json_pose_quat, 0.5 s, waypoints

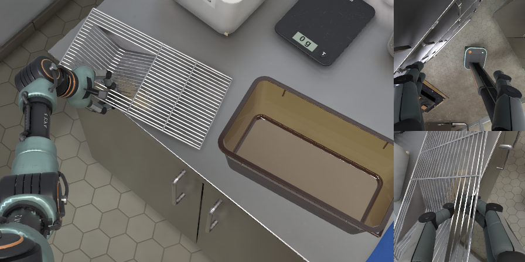R 606 -328 37, 23 -55 -80, -85 29 -44, 0, tips 0 -5 144, 12 9 145, -12 10 146. L 315 327 494, 0 0 -100, 0 -100 0, 126, tips 0 75 145, 12 -74 147, -12 -74 147. Camera -75 -429 1348, 40 -6 -91, -8 -100 3
{"right": {"position": [0.606, -0.328, 0.037], "rotation": [0.051, 0.509, -0.801, 0.310], "gripper": 0.000, "thumb": [0.000, -0.005, 0.144], "index": [0.012, 0.009, 0.145], "middle": [-0.012, 0.010, 0.146]}, "left": {"position": [0.315, 0.327, 0.494], "rotation": [0.000, 1.000, 0.000, -0.001], "gripper": 0.126, "thumb": [0.000, 0.075, 0.145], "index": [0.012, -0.074, 0.147], "middle": [-0.012, -0.074, 0.147]}}

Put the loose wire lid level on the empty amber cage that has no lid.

{"right": {"position": [0.605, -0.327, 0.077], "rotation": [0.104, 0.516, -0.780, 0.339], "thumb": [0.000, 0.024, 0.125], "index": [0.012, -0.012, 0.134], "middle": [-0.012, -0.014, 0.133]}, "left": {"rotation": [0.000, 1.000, 0.000, 0.000]}}
